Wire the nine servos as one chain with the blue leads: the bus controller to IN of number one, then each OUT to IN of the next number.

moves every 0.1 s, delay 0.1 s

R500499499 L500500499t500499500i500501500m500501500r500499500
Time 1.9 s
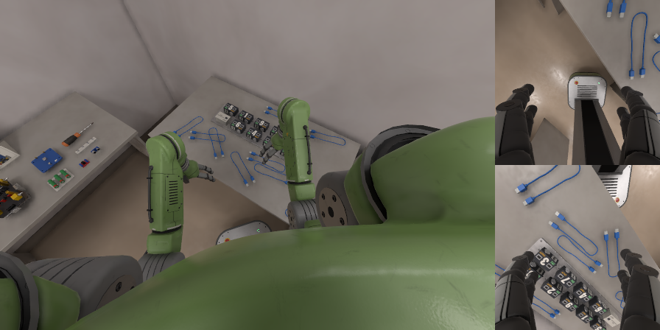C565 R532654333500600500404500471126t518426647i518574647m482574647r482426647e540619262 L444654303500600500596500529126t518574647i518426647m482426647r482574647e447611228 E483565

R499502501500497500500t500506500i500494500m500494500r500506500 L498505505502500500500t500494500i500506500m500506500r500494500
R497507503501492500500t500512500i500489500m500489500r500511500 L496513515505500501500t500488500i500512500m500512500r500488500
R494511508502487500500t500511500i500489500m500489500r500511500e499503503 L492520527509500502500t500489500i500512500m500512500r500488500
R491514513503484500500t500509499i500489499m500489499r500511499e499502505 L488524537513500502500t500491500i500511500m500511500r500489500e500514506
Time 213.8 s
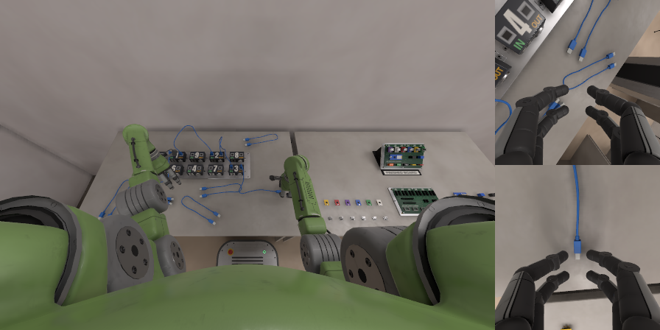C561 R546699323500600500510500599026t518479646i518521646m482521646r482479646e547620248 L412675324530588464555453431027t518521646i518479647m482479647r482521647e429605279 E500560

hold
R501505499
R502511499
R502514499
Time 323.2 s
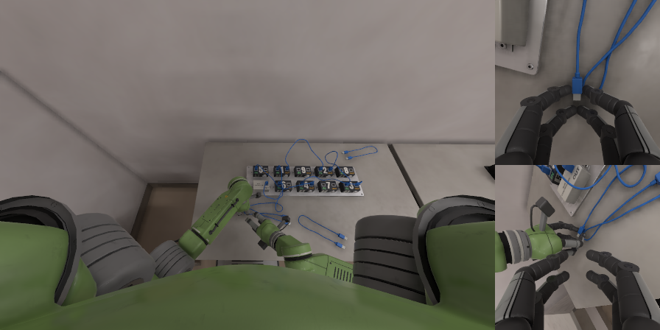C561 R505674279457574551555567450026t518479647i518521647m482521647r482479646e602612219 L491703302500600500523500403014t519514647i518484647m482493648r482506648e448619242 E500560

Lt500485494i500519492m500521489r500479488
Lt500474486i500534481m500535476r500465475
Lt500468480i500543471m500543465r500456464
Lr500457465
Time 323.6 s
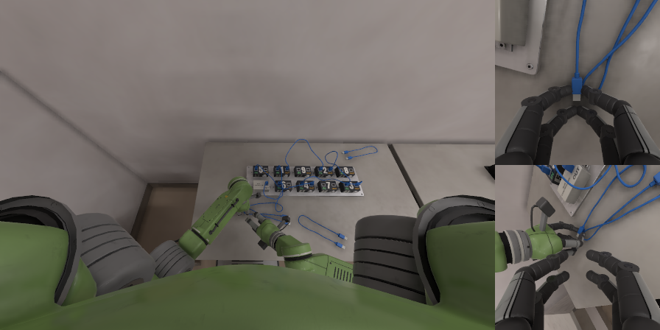C561 R505674279457574551555567450026t518479647i518521647m482521647r482479646e602612219 L491703302500600500523500403009t519511646i518486646m482495647r482504647e448619242 E500560

Lt500470481i500542472m500542466
hold
hold
L500490500499500499500
L499481501498502498500
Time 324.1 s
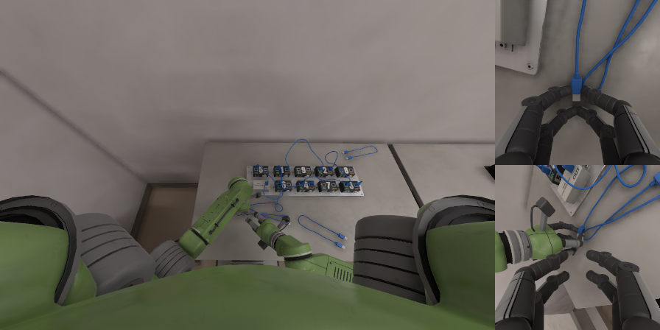C561 R505674279457574551555567450026t518479647i518521647m482521647r482479646e602612219 L491703302500600500523500403008t519510646i518486646m482495647r482504647e448619242 E500560

L498483502496507494500
L498490502494511490500
L498493503493515486500
L498493503493518483500
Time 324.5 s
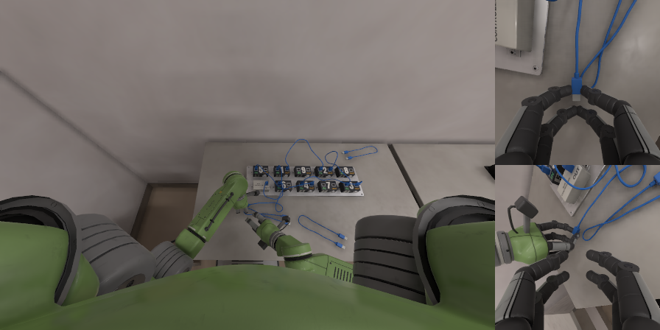C561 R505674279457574551555567450026t518479647i518521647m482521647r482479646e602612219 L491697302508599494514493401008t519510646i518486646m482495647r482504647e447617241 E500560

L498494502493519481500
L498494501493518481500
L499494500494518480500
L500495499496517479500
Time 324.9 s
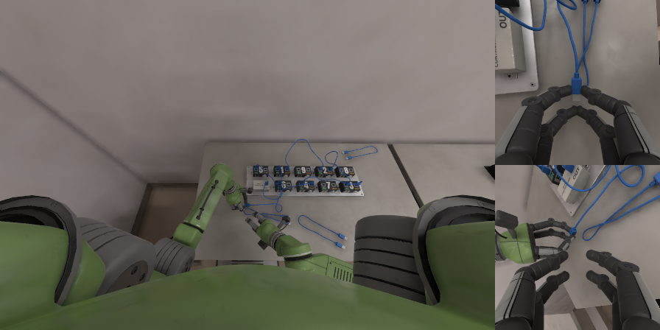C561 R505674279457574551555567450026t518479647i518521647m482521647r482479646e602612219 L491694303531593478484483403008t519510646i518486646m482495647r482504647e449618245 E500560

L501496497497516478500
L502497495497516478500
L503497495499515477500
R499500499500500499500 L503498494500514476500
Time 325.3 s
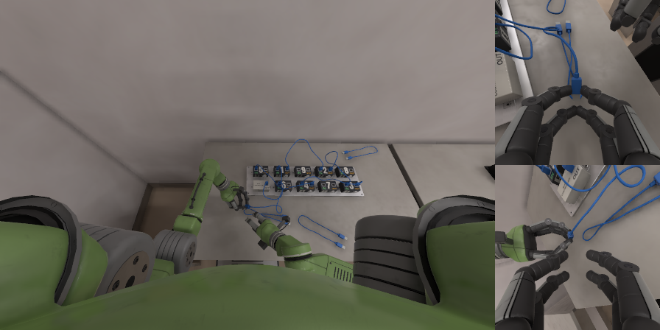C561 R505674279457574551555566450026t518479647i518521647m482521647r482479646e602612219 L492691301551578463455488412008t519510646i518486646m482495647r482504647e449619252 E500560

R496500500498499497500 L503498493500513476500
R492501501495498495500 L503498493501512475500
R486501501490495491500 L504497493502510475500
R481502501486492488500 L504497493502509475500
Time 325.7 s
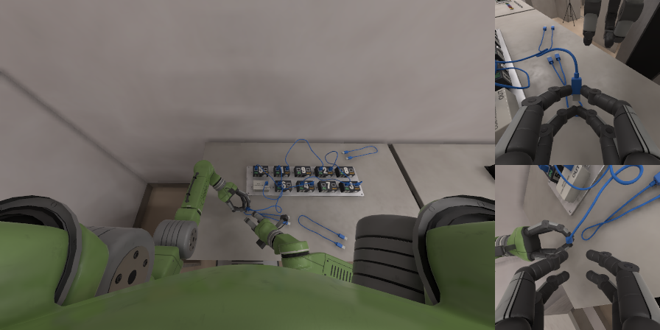C561 R504674279459578548558563448026t518479647i518521647m482521647r482479646e598614218 L494690298568555452437509422008t519510646i518486646m482495647r482504647e448621259 E500560

R477502502484491487500 L503498493502507477500
R478502503483490487500 L503498494502505481500
R484500503487492491500 L502498497501503490500
R491499502492495494500
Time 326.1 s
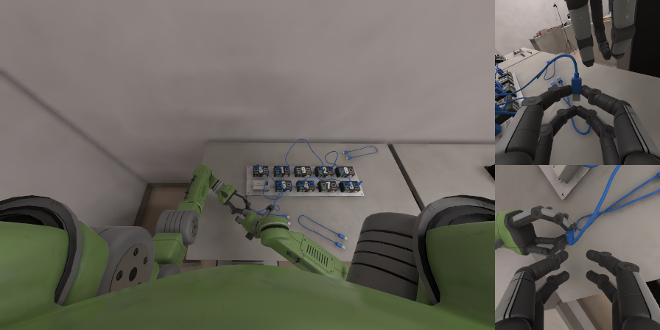C561 R496676280470592525574539445026t518479647i518521647m482521647r482479646e577624220 L496688295577532445437533430008t519510646i518486646m482495647r482504647e448623267 E500560

R496500499496498497500 L501500499500500500500
Re492518504 L501500498
Re496517503
Re496517502
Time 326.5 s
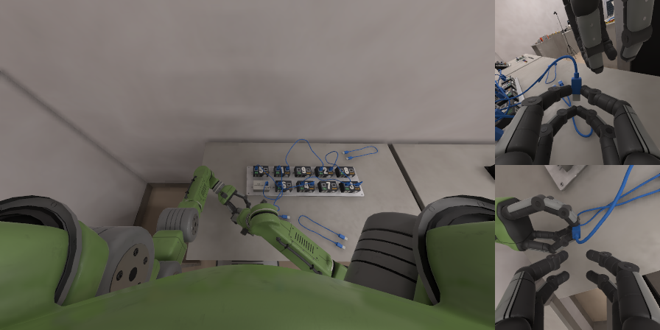C561 R493676280474595516578531446026t518479647i518521647m482521647r482479646e570625223 L497688295578530445437535431008t519510646i518486646m482495647r482504647e448623268 E500560

Re496517501
Re496517501
hold
hold
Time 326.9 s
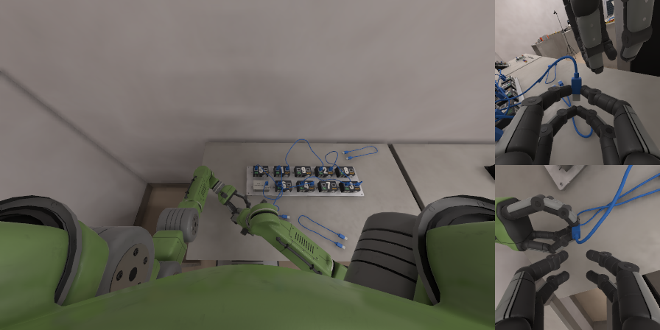C561 R493676280474595516578531446026t518479647i518521647m482521647r482479646e570625223 L497688295578530445437535431008t519510646i518486646m482495647r482504647e448623268 E500560

hold
hold
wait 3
R503503506499500501500
R505506513
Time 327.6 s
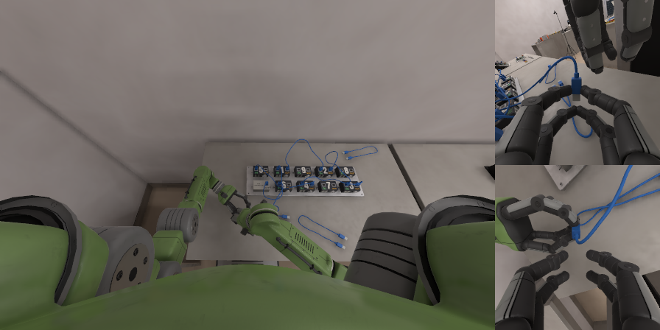C561 R493676280474595516578531446026t518479647i518521647m482521647r482479646e570625223 L497688295578530445437535431008t519510646i518486646m482495647r482504647e448623268 E500560

R506508514499500501500
R505508512
R504507509
R503505506
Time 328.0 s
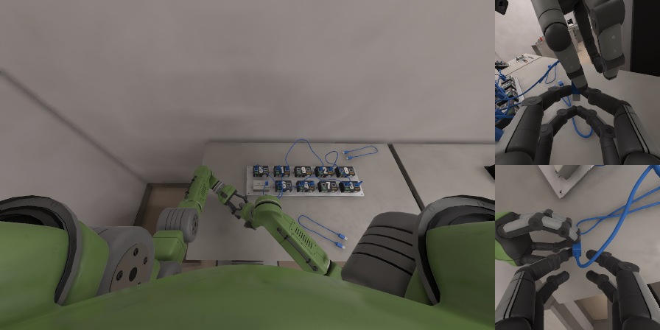C561 R496680286473595514578531445026t518479647i518521647m482521647r482479646e566627221 L497688295578530445437535431008t519510646i518486646m482495647r482504647e448623268 E500560

R502502503
hold
hold
Rt500503500i500497500m500497500r500502500e499506502
Rt500505500i500495500m500495500r500504500
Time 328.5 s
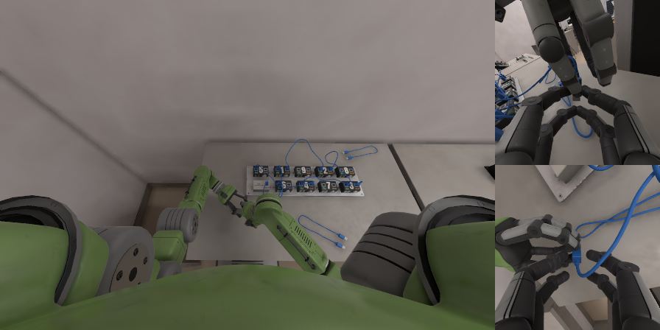C561 R497681287473595515578531445026t518479647i518521647m482521647r482479646e565627221 L497688295578530445437535431008t519510646i518486646m482495647r482504647e448623268 E500560

Rt500505500
Rt500505500i500495500m500495500r500504500
Rt500505500i500495500m500495500r500504500
Rt500505500i500495500m500495500r500504500
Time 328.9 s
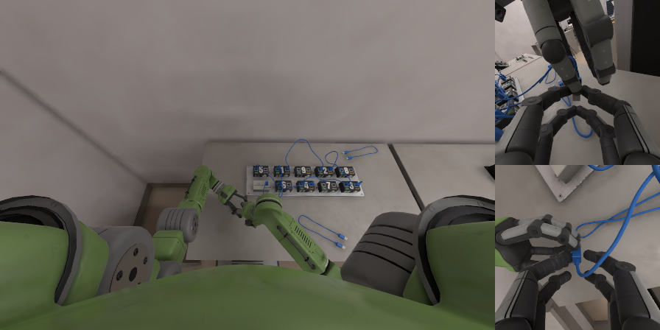C561 R497681287473595515578531445016t518485647i518516647m482517647r482482646e565628221 L497688295578530445437535431008t519510646i518486646m482495647r482504647e448623268 E500560

Rt500501500i500495500m500495500r500504500
Ri500499500m500495500r500504500
Rm500495500r500504500
Rm500495500r500504500
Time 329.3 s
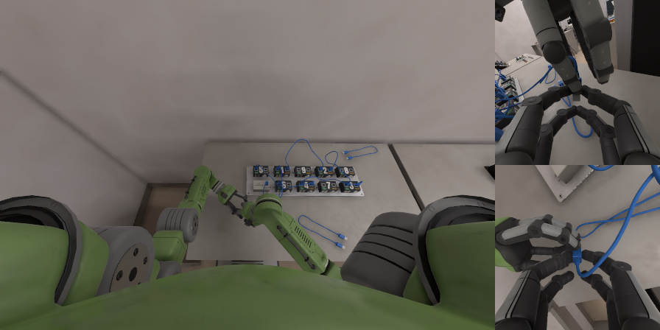C561 R497681287473595515578531445011t518486647i518513647m482511647r482487646e565628221 L497688295578530445437535431008t519510646i518486646m482495647r482504647e448623268 E500560

Rm500495500r500504500
Rm500496500r500504501
Rr500505501
Rt500502499i500498499m500498499r500501499
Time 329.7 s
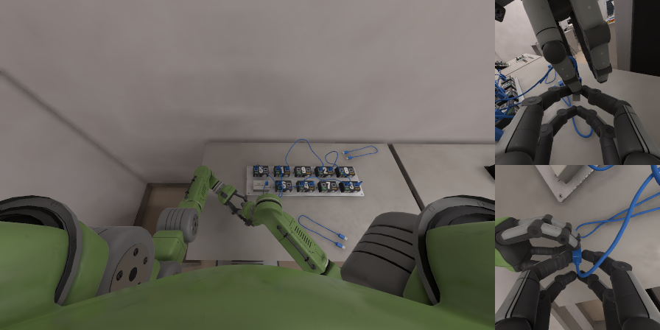C561 R497681287473595515578531445011t518486647i518513647m482506647r482491647e565628221 L497688295578530445437535431008t519510646i518486646m482495647r482504647e448623268 E500560

Rt500514494i500481491m500482490r500517490
Rt500525487i500466480m500467477r500532478
Rt500532481i500458470m500459467r500540469
Ri500459471
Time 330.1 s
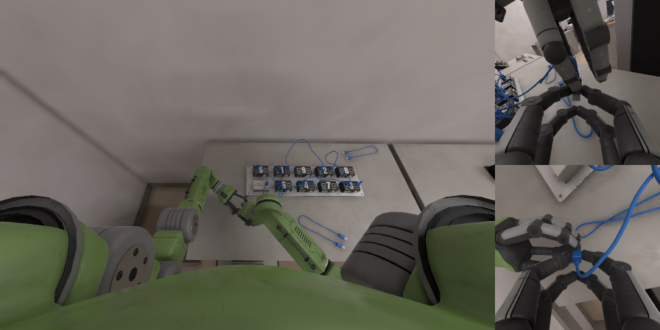C561 R497681287473595515578531445007t518488646i518511646m482504646r482494646e565628221 L497688295578530445437535431008t519510646i518486646m482495647r482504647e448623268 E500560

Rt500530481
Rm500461469
hold
R500499499
hold
hold
R500498499
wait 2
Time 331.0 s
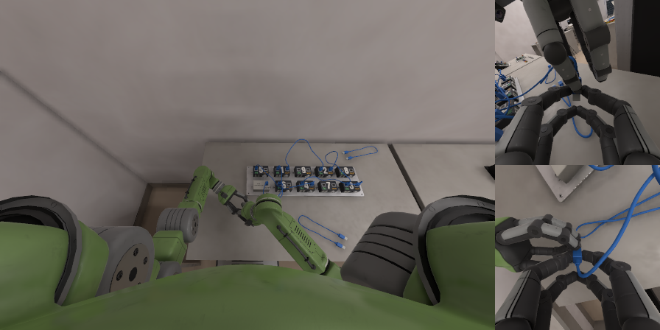C561 R496681287473595515578531445006t518489646i518511646m482503645r482494645e565628221 L497688295578530445437535431008t519510646i518486646m482495647r482504647e448623268 E500560

Lt500477487i500534481m500534477r500466476
Lt500492496i500513495m500513494r500487494
Lt500501500i500500501m500499500r500501500
Lt500501500i500499500
Lt500501500i500498500m500499500r500501500
R500499499 Lt500502499i500498499m500499499r500501499
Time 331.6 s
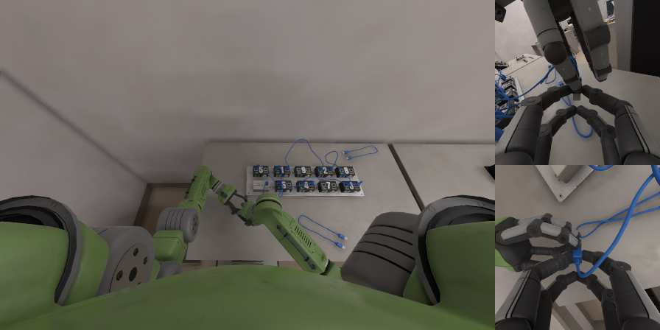C561 R496681287473595515578531445006t518489646i518511646m482503645r482494645e565628221 L497688295578530445437535431013t519512646i518484647m482492647r482506647e448623268 E500560

Lt500506499i500495499m500494499r500506499
Lt500507500i500493499m500489499r500512499
Lt499504501i500495500m500490500r500511500
Li500499501
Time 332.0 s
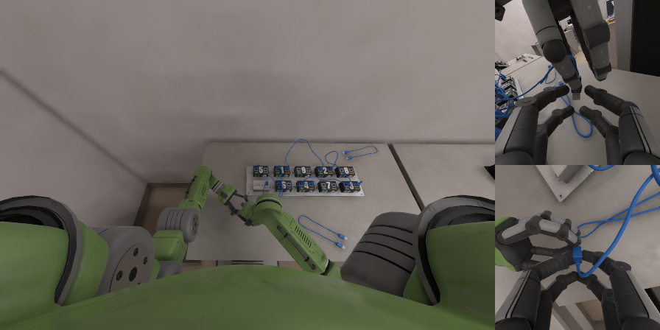C561 R496681287473595515578531445006t518489646i518511646m482503645r482494645e565628221 L497688295578530445437535431024t519518646i518478646m482486646r482513646e448623268 E500560

L499500500t500502501i500499501m500495501r500506501
L492502507i500501500m500496500r500504500
R501499501500501500500 L486504514501500501500t500502500i500501500
R503498511498504501500 L485506517504498505500
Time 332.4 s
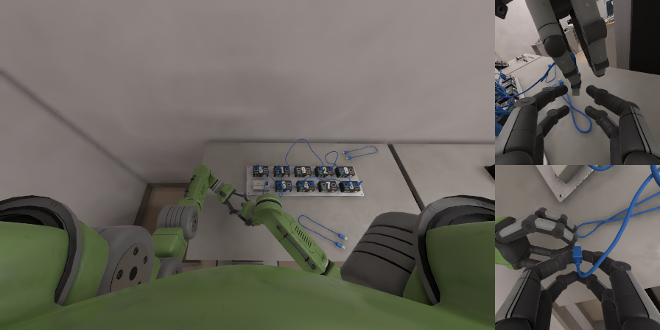C561 R497681288473595515578531445006t518489646i518511646m482503645r482494645e565628221 L494689297578530445437535431027t519520647i518478646m482479647r482521647e448623270 E500560

R506497524496508502500 L488509516508497509500t500501500
R509495535495512503500 L489507516510496511500
R512493543494515504500 L488502516510496511500
R513493546493516504500 L487499516509496511500
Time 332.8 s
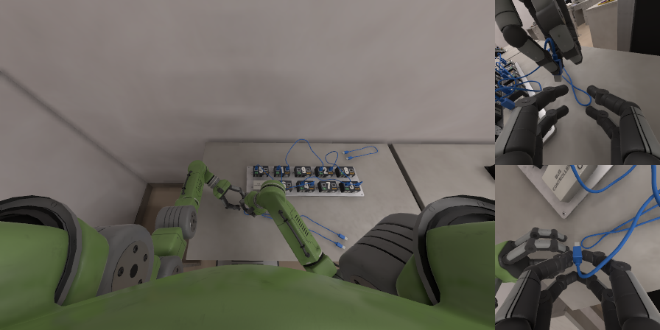C561 R500679299471595513568530433006t518489646i518511646m482503645r482494645e558629224 L489692305575546452436534432027t519521647i518478646m482478646r482521647e446624269 E500560

R513493547493515503500 L487499516509495511500
R513493547493515503500 L490499513508496509500
R514493547492516503500 L493499509506497506500
R514493547492516503500 L497499504
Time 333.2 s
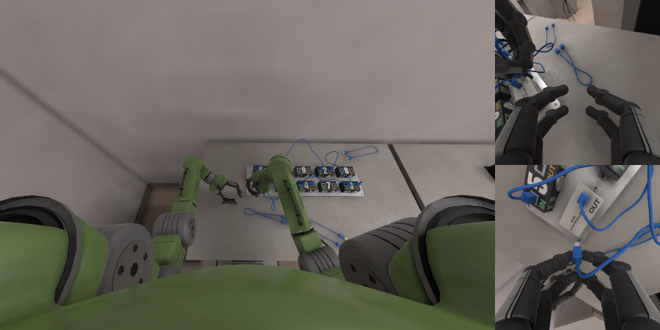C561 R506676320467594508548524416006t518489646i518511646m482503645r482494645e548630239 L484692312570561464435534432027t519521647i518478646m482478646r482521647e446624264 E500560

R514493547493516503500 L499499500501500501500
R514493547493515502500
R514494547492515502500
R514496547492516502500
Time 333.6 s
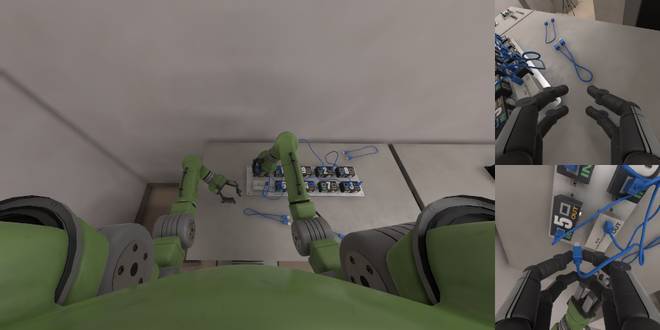C561 R512674341465593504527514405006t518489646i518511646m482503645r482494645e544627260 L483692312569563465435534432027t519521647i518478646m482478646r482521647e446624263 E500560

R515499547492516502500
R515504546493515502500
R515509539494514502500
R510516507496509501500
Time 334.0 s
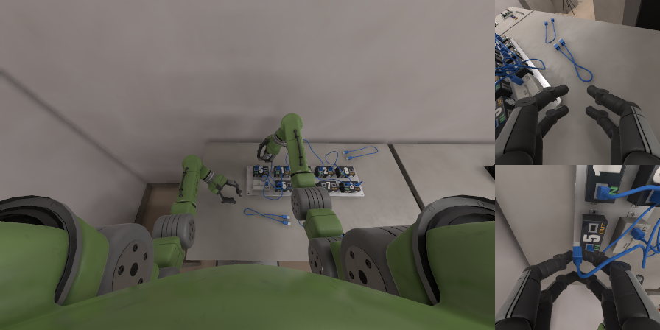C561 R518675361461592500504502400006t518489646i518511646m482503645r482494645e545620281 L483692312569563465435534432027t519521647i518478646m482478646r482521647e446624263 E500560

R504519474
R500514464
R499505472
R499503485
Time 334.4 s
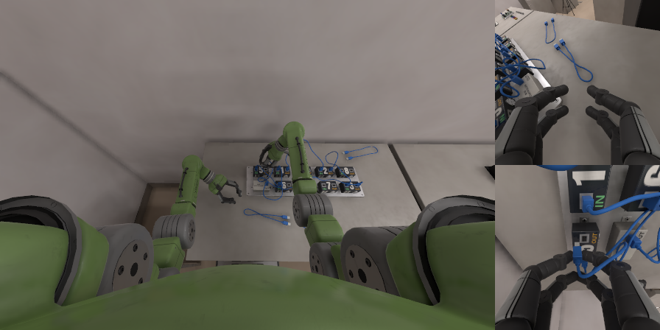C561 R520681353461592501498500400006t518489646i518511646m482503645r482494645e546623277 L483692312569563465435534432027t519521647i518478646m482478646r482521647e446624262 E500560

R500504495
R500503501
R500502500
hold
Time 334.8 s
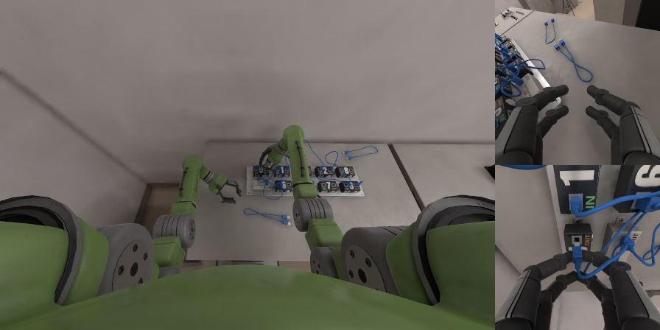C561 R520682352461592500499500400006t518489646i518511646m482503645r482494645e546624274 L483692312569563465435534432027t519521647i518478646m482478646r482521647e446624263 E500560

hold
hold
R499500499
hold
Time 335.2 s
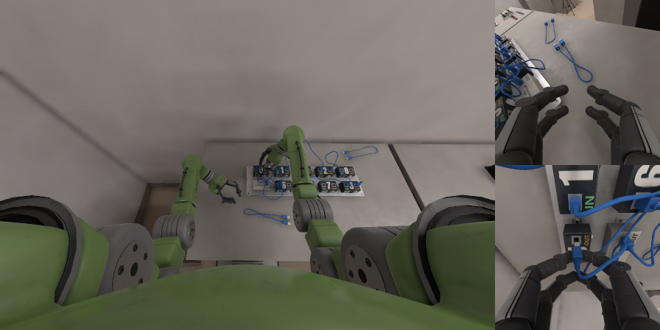C561 R520682351461592500499500400006t518489646i518511646m482503645r482494645e546624274 L483692312569563465435534432027t519521647i518478646m482478646r482521647e446624263 E500560

R500500500
hold
hold
L501499498
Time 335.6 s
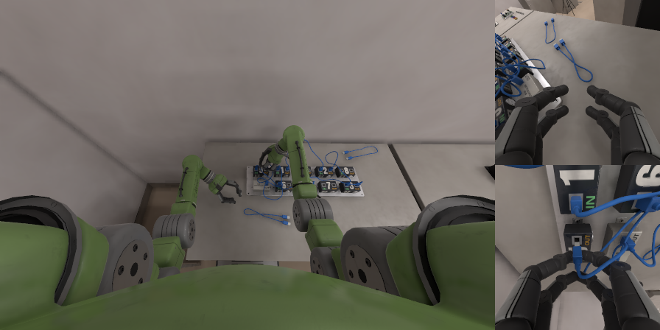C561 R520683351461592500499500400006t518489646i518511646m482503645r482494645e546624274 L483692312569563465435534432027t519521647i518478646m482478646r482521647e446624263 E500560

hold
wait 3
L500500499
hold
hold
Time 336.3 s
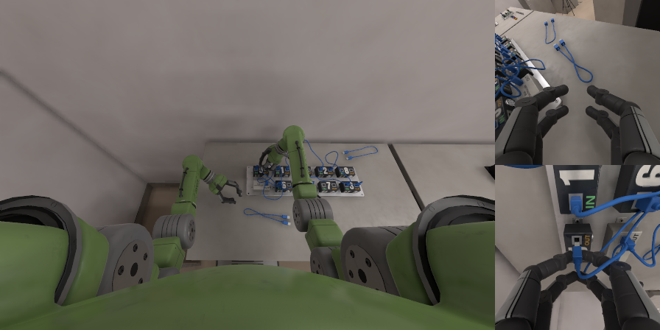C561 R520683351461592500499500400006t518489646i518511646m482503645r482494645e546624274 L483692312569563465435534432027t519521647i518478646m482478646r482521647e446624263 E500560

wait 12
R500504500499501500500
R501507500499502500500
R501507500
R499505499
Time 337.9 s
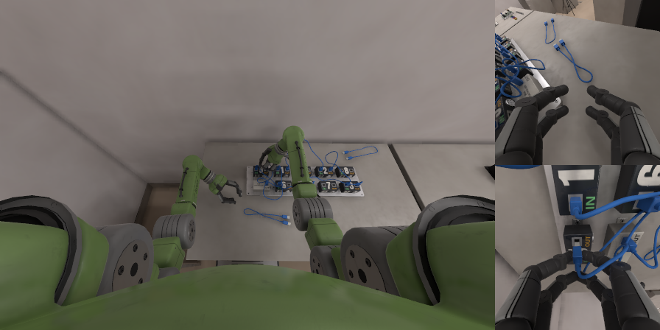C561 R520684352461592500497499400006t518489646i518511646m482503645r482494645e546624274 L483692312569563465435534432027t519521647i518478646m482478646r482521647e446624263 E500560

R498504499
R498504498
R499505498
R500507499
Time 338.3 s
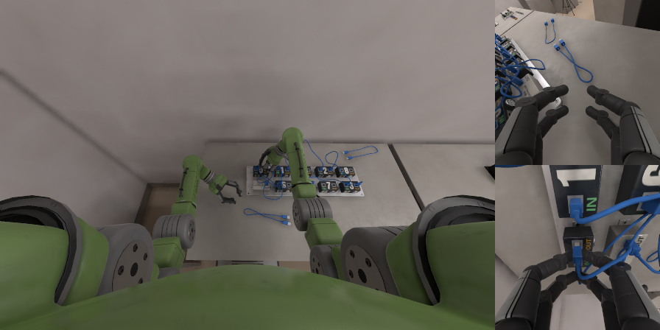C561 R520686352461592500497499400006t518489646i518511646m482503645r482494645e546625274 L483692312569563465435534432027t519521647i518478646m482478646r482521647e446624263 E500560

R500509499
R499510499
R499510498
R499511498
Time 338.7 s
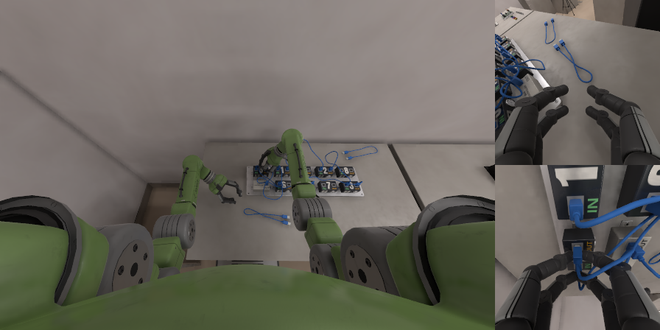C561 R520688352461592500497499400006t518490645i518512646m482503645r482494645e546625275 L483692312569563465435534432027t519521647i518478646m482478646r482521647e446624263 E500560

R499512498
R499509498
R499509497499500500500
hold
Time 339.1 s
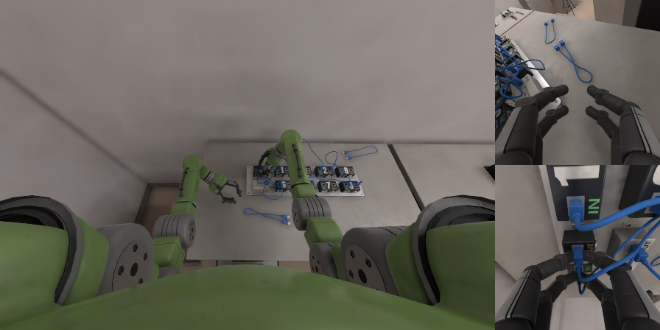C561 R519690353461592501497499400005t518490645i518512645m482503645r482494645e546626276 L483692313569563465435534432027t519521647i518478646m482478646r482521647e446624264 E500560

R500506498
R501502498
R501500498
R501498498
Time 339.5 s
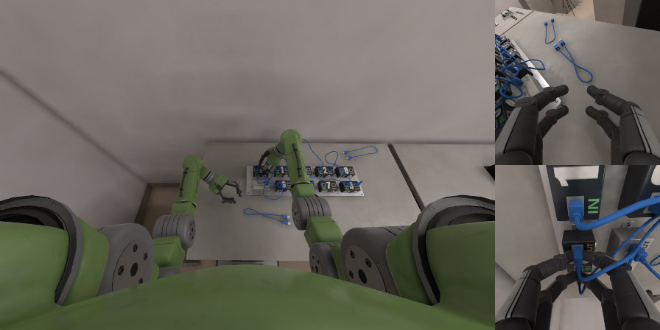C561 R520689352462592500497498400006t518490645i518512645m482503645r482494645e546625276 L483692313569563465435534432027t519521647i518478646m482478646r482521647e446624263 E500560

hold
hold
hold
hold
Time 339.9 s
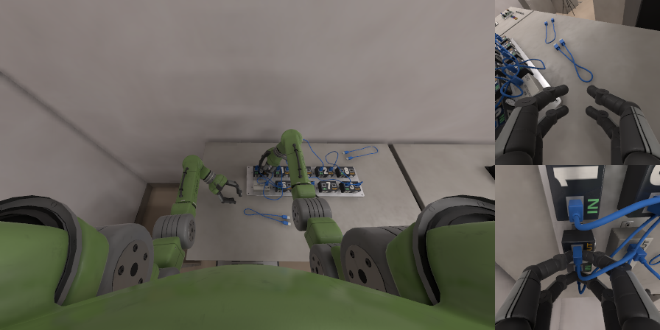C561 R520689351461592499497498400006t518490645i518512645m482503645r482494645e546625274 L483692312569563465435534432027t519521647i518478646m482478646r482521647e446624262 E500560

Rt501526484i500462475m500465473r500535474
Rt501512493i500479489m500484489r500518489
Rt500496500i500501499m500508499r500494499
Rt500490501i500509501m500518501r500485501
Rt500490501i500511501m500520502r500486502
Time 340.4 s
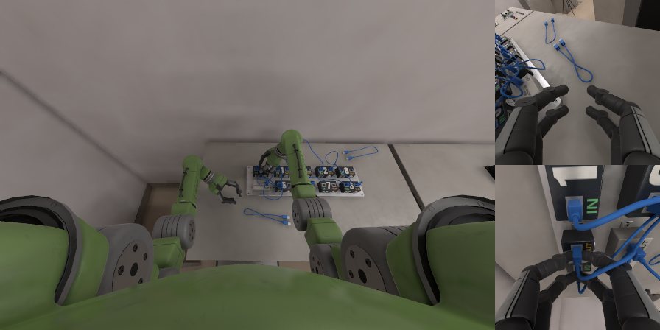C561 R520689351461592500497498400007t518488645i518511646m482504645r482493645e546625274 L483692312569563465435534432027t519521647i518478646m482478646r482521647e446624262 E500560

Rt500492501i500510501m500519502
Rt500498501i500504501m500513501
hold
R499495498t500495500i500505500m500512500r500493500
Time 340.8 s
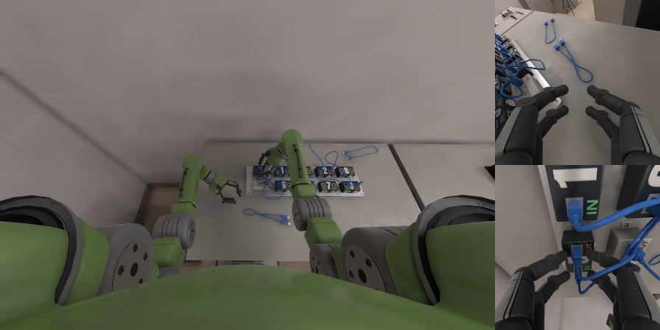C561 R520689351461592500497498400028t518478647i518522646m482524646r482480646e546625275 L483692312569563465435534432027t519521647i518478646m482478646r482521647e446624262 E500560

R497489495t500489500i500511500m500516500r500487500
R497482494t500484500i500516500m500522499r500483500
R498475493t500482500i500518500m500525498r500482500
R500471495t500484500i500517500m500526497r500483500
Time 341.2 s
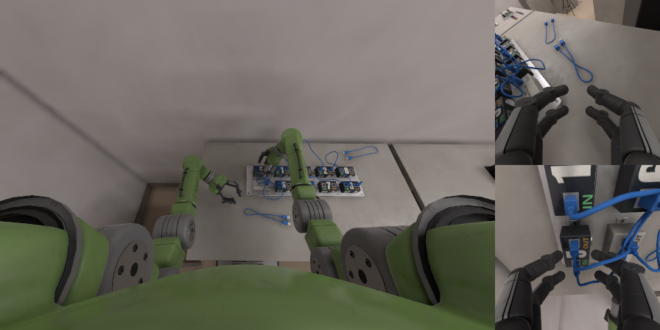C561 R519685350461592500497498400047t518468647i518531647m482538646r482469647e546625273 L483692312569563465435534432027t519521647i518478646m482478646r482521647e446624262 E500560

R503471496m500522497
R505470497m500520497
R506469497
R506470498m500497501
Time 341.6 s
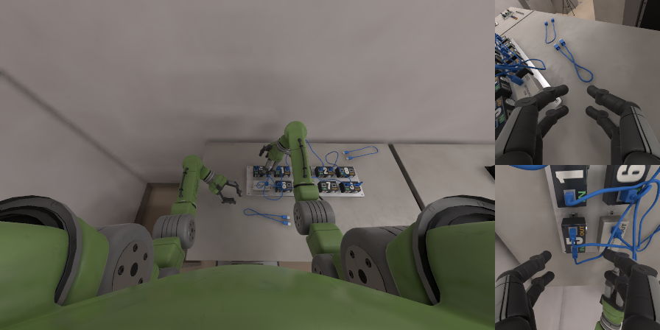C561 R520673349461592501496499400078t518453647i518547647m482558645r482453647e546622271 L483692312569563465435534432027t519521647i518478646m482478646r482521647e446624262 E500560

R506471499m500487503
R506472500m500485503
R506471501
R506471500e502489506
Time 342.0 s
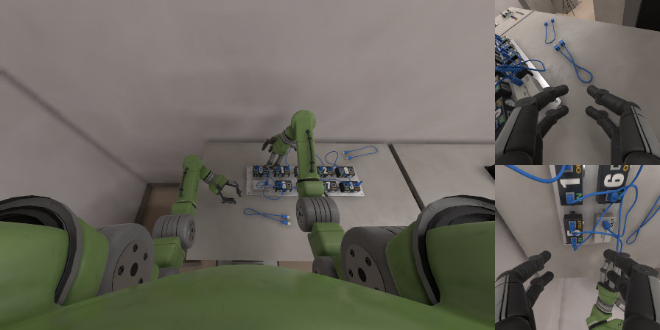C561 R522660349461592500497499400079t518452647i518548647m482553646r482452647e547616273 L483692312569563465435534432027t519521647i518478646m482478646r482521647e446624263 E500560

R505471499e502489506
R505474499m500499500
R504479499
R503488499
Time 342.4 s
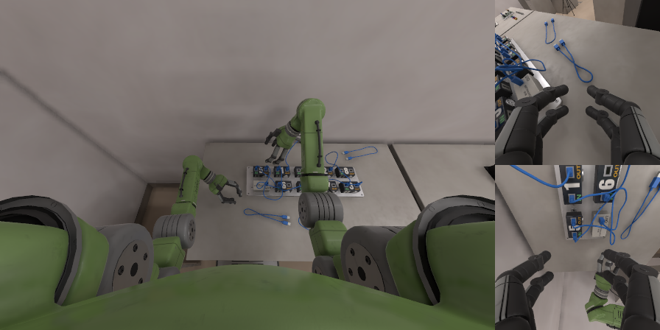C561 R525648349461592500497499400079t518452647i518548647m482549646r482452647e548612275 L483693312569563465435534432027t519521647i518478646m482478646r482521647e446624263 E500560

R501495499
hold
hold
hold
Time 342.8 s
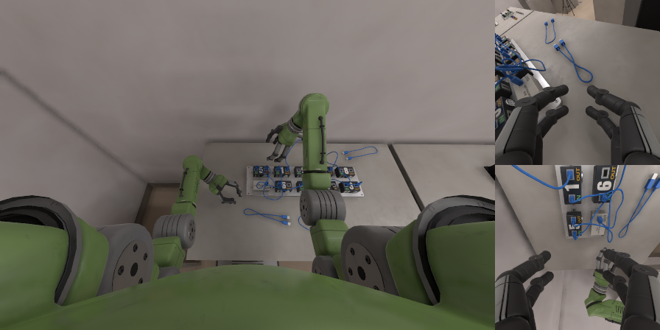C561 R525645349461592500497498400079t518452647i518548647m482548646r482452647e548610275 L483693312569563465435534432027t519521647i518478646m482478646r482521647e446624263 E500560

hold
B497494500
B492483500
B486471500
B482460500
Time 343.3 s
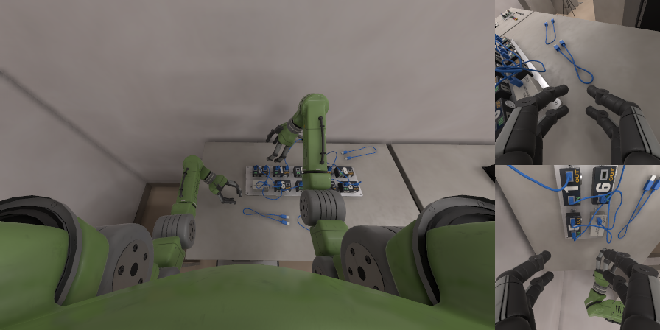C561 R526645349462592499497498400079t518452647i518548647m482548646r482452647e550610274 L485693311570563465435534432027t519521647i518478646m482478646r482521647e449624261 E500560

B478452500
B475446500
B473443500
B473443500
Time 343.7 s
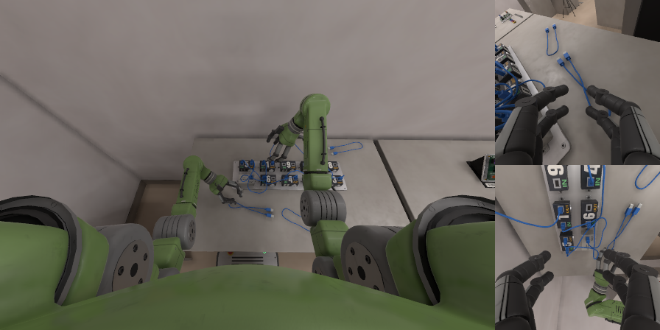C561 R526645349461592500497498400079t518452647i518548647m482548646r482452647e548610275 L484693312569563465435534432027t519521647i518478646m482478646r482521647e446624262 E500560

B475447500
B478452500
B482460500
B486470500
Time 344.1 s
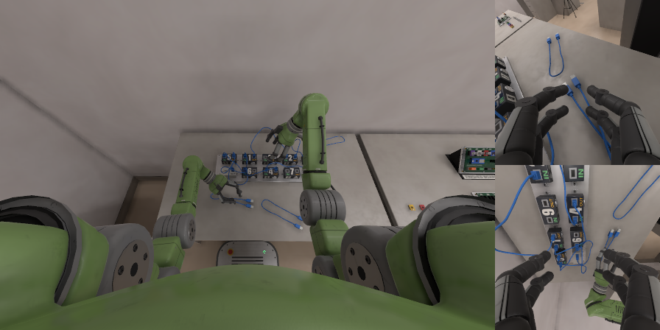C561 R525645350461592500497498400079t518452647i518548647m482548646r482452647e547610276 L483693312569563465435534432027t519521647i518478646m482478646r482521647e445624263 E500560

B491481500
hold
hold
hold
